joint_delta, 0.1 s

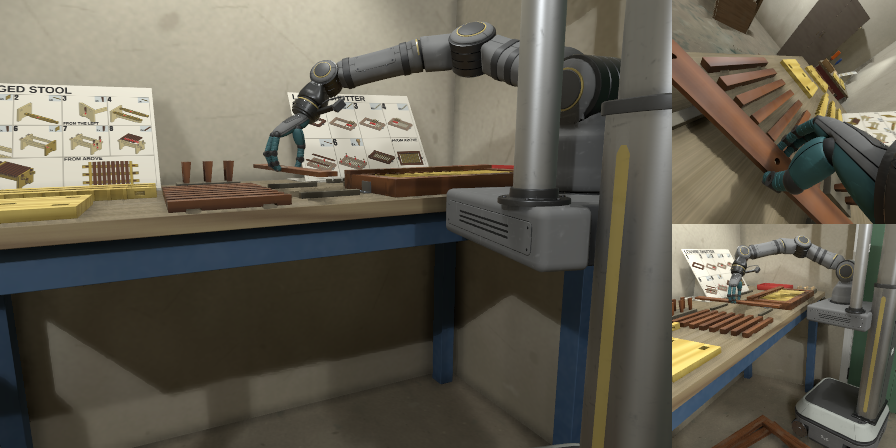R joints -16 62 61 65 -23 53 -52, 367 471 860, 0 0 -100, -33 95 0, 32, tips 13 17 104, 18 61 105, 4 61 106. Torso joints 455. Base. Camera -605 500 893, 98 -13 -17, -14 -99 -2

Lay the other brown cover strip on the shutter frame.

R497498501493501506501485t500511498i500493499m500495499
